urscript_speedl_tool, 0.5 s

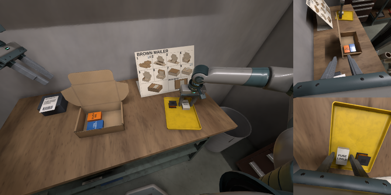R 253 576 493, 0 99 14, -100 0 2, 63. L -456 328 432, 55 84 3, 19 -9 -98, 44. Base. Head -14 46. Camera 1458, 0 72 69, 100 0 0

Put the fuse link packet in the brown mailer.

speedl(in_tool([0.000, -0.002, -0.001, 0.00, 0.00, 0.00]), a=5) # right
rq_move(183) # right
speedl(in_tool([0.000, 0.000, 0.000, 0.00, 0.00, 0.00]), a=5) # left
rq_move(166) # left
set_base([0.000, 0.000, 0.000])
set_head([0.00, 0.00])
